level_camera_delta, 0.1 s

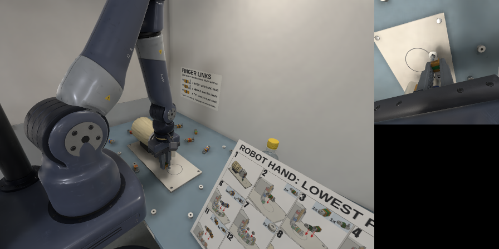R -72 441 514, 0 100 0, -72 0 -69, 15. Base. Camera 500, 1 46 89, 100 -3 0

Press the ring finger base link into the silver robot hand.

R499502500500500500485 B500500500
